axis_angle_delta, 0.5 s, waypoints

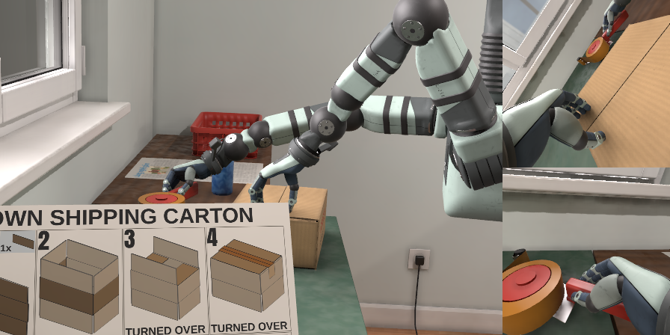R 766 -74 806, 20 69 -69, 96 -27 1, 16, tips 13 24 104, 17 52 105, 3 52 105, -10 52 102. L 462 182 877, 1 0 -100, -100 2 -1, 44, tips 13 -12 104, 17 -67 105, 4 -70 105, -11 -71 102. Base. Camera 207 1609 1274, 21 -95 -22, -97 -22 4

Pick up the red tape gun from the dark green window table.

right position: -1.1 -0.3 6.3; rotation: 0.97 -0.24 -0.02 7.4; gripper: 0.1; thumb: 0.6 4.0 -2.4; index: -0.1 -2.3 -1.1; middle: 0.1 -1.3 -0.6; ring: 0.0 -0.5 -0.2
left position: -0.1 0.1 -0.4; rotation: 0.44 0.90 0.07 0.3; gripper: 4.7; thumb: 0.0 0.3 0.0; index: 0.0 -0.2 0.0; middle: 0.0 0.0 0.0; ring: 0.0 0.0 0.0
base: 0.0 0.0 0.0
